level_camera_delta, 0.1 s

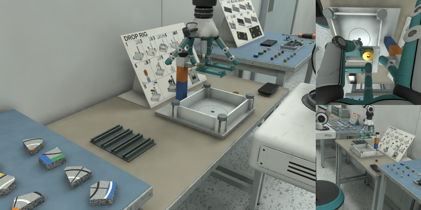R 144 269 918, 0 100 0, 3 0 100, 52, tips 0 -34 147, 111 -36 131, 20 28 147, -20 27 147, -111 -36 131. Base. Camera 471, 0 42 91, 100 0 0

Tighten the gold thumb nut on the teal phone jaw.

R500500500500500500496t500503500i503499497m498497500r502497500l498499497 B500500500
